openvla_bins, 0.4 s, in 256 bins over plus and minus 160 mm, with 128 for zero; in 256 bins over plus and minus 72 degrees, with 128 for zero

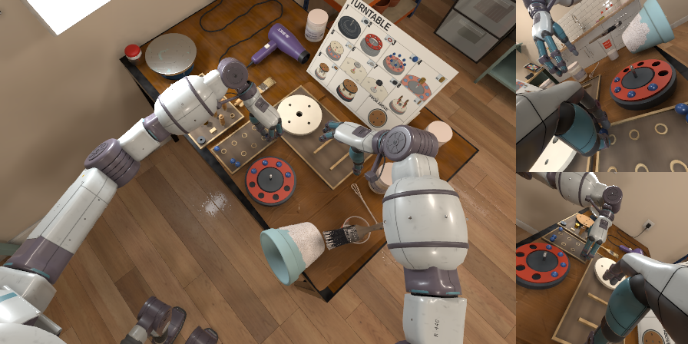R 249 -56 859, 2 34 94, -61 -75 28, 119, tips 21 -14 151, 30 130 153, 6 130 154. L 33 -135 1007, 11 40 91, -83 -46 31, 9, tips 21 -41 154, 34 -70 155, 9 -72 155. Base. Camera 1695, -1 -34 -94

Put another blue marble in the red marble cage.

128 128 128 128 128 128 255 128 128 128 128 128 128 128 128 128 116 136 126 129 117 108 0 128 128 128 128 128 128 128 128 128 128 128 128
